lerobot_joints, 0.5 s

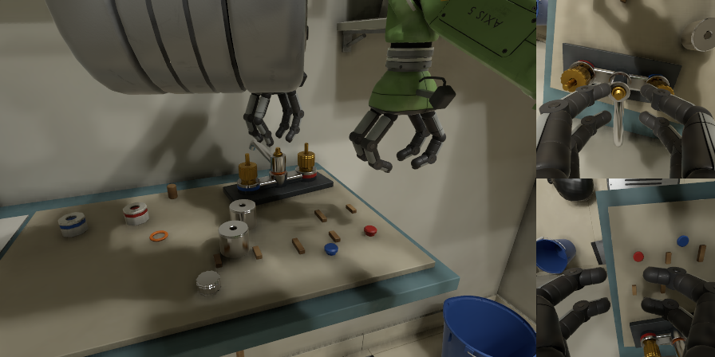R joints -15 -43 84 76 111 158 36, 383 -120 138, 0 0 -100, 0 100 0, 35, tips 19 -26 131, 18 25 131, -18 24 130, -18 -25 131. L joints -19 24 59 17 43 -125 -8, 601 20 143, 0 0 -100, -34 94 0, 32, tips 18 24 147, 18 -24 147, -18 -24 147, -18 25 147. Torso joints 786. Base. Camera -35 187 336, 89 -21 -41, -24 -97 -3
{"right_j1.pos": -14.6, "right_j2.pos": -43.5, "right_j3.pos": 84.2, "right_j4.pos": 75.7, "right_j5.pos": 111.4, "right_j6.pos": 157.9, "right_j7.pos": 35.9, "right_grip.pos": 28, "right_thumb_x.pos": 18.9, "right_thumb_y.pos": -25.8, "right_thumb_z.pos": 131.2, "right_index_x.pos": 18.4, "right_index_y.pos": 25.3, "right_index_z.pos": 131.0, "right_middle_x.pos": -18.4, "right_middle_y.pos": 24.4, "right_middle_z.pos": 130.1, "right_ring_x.pos": -18.4, "right_ring_y.pos": -25.1, "right_ring_z.pos": 130.8, "left_j1.pos": -19.0, "left_j2.pos": 24.3, "left_j3.pos": 59.3, "left_j4.pos": 16.8, "left_j5.pos": 43.4, "left_j6.pos": -124.6, "left_j7.pos": -7.8, "left_grip.pos": 25, "left_thumb_x.pos": 18.5, "left_thumb_y.pos": 23.6, "left_thumb_z.pos": 146.9, "left_index_x.pos": 18.4, "left_index_y.pos": -24.2, "left_index_z.pos": 146.8, "left_middle_x.pos": -18.4, "left_middle_y.pos": -24.4, "left_middle_z.pos": 146.7, "left_ring_x.pos": -18.4, "left_ring_y.pos": 24.8, "left_ring_z.pos": 147.1, "t1.pos": 786.4, "forward.pos": 0.0, "left.pos": 0.0, "turn_left.pos": 0.0}

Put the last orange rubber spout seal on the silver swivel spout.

{"right_j1.pos": -14.6, "right_j2.pos": -43.4, "right_j3.pos": 84.2, "right_j4.pos": 75.7, "right_j5.pos": 111.4, "right_j6.pos": 157.9, "right_j7.pos": 35.9, "right_grip.pos": 28, "right_thumb_x.pos": 18.9, "right_thumb_y.pos": -25.7, "right_thumb_z.pos": 131.2, "right_index_x.pos": 18.4, "right_index_y.pos": 25.1, "right_index_z.pos": 130.9, "right_middle_x.pos": -18.4, "right_middle_y.pos": 23.9, "right_middle_z.pos": 130.0, "right_ring_x.pos": -18.4, "right_ring_y.pos": -25.4, "right_ring_z.pos": 130.9, "left_j1.pos": -9.0, "left_j2.pos": 3.5, "left_j3.pos": 76.0, "left_j4.pos": 24.1, "left_j5.pos": 47.3, "left_j6.pos": -130.5, "left_j7.pos": -16.0, "left_grip.pos": 25, "left_thumb_x.pos": 18.5, "left_thumb_y.pos": 23.5, "left_thumb_z.pos": 146.9, "left_index_x.pos": 18.4, "left_index_y.pos": -24.3, "left_index_z.pos": 146.7, "left_middle_x.pos": -18.4, "left_middle_y.pos": -24.6, "left_middle_z.pos": 146.7, "left_ring_x.pos": -18.4, "left_ring_y.pos": 24.5, "left_ring_z.pos": 147.0, "t1.pos": 786.4, "forward.pos": 0.1, "left.pos": 0.0, "turn_left.pos": 0.0}
